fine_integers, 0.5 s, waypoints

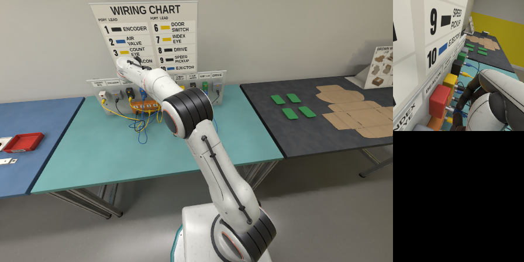R 742 208 993, 37 -1 -93, -3 -100 0, 0, tips 24 50 155, 26 79 157, 10 64 89, -14 61 79, -31 60 72. Base. Head -8 49. Camera 19 147 1503, 65 -9 -75, -14 -99 0
74191,20824,99304,30794,-410,5890,0,2405,5043,15482,2586,7908,15708,952,6422,8911,-1416,6103,7919,-3107,5969,7211,0,0,0,-1355,8489

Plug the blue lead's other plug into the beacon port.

74341,20782,99353,30795,-410,5898,0,2467,5794,15130,2685,7259,15359,953,6422,8924,-1483,6095,7885,-3044,5973,7230,-15,-4,-1,-1330,8487
